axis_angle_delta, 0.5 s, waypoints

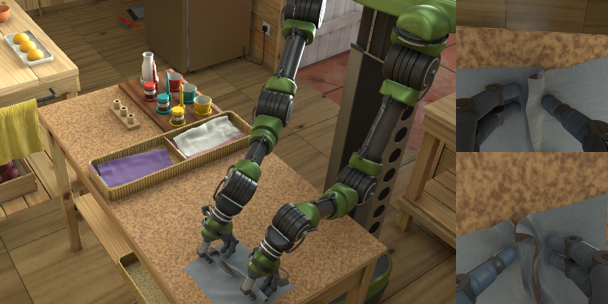R 678 169 18, -6 0 -100, -100 5 6, 32, tips 0 -26 145, 12 24 146, -12 24 146. L 659 336 17, 4 0 -100, 100 -4 4, 21, tips 0 19 145, 12 -20 146, -12 -19 146. Base. Camera 1273 999 1183, -47 -63 -61, -82 57 3

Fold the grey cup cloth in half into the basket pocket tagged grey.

right position: -0.5 0.1 -0.3; rotation: -0.18 0.98 0.01 0.3; gripper: 1.9; thumb: 0.0 0.5 0.0; index: 0.0 -0.4 0.1; middle: 0.0 -0.4 0.1
left position: 0.4 0.0 -0.3; rotation: -0.36 -0.92 -0.18 0.1; gripper: 0.0; thumb: 0.0 -2.1 -0.9; index: 0.0 1.7 -0.6; middle: 0.0 1.7 -0.6
base: 0.0 0.0 0.0
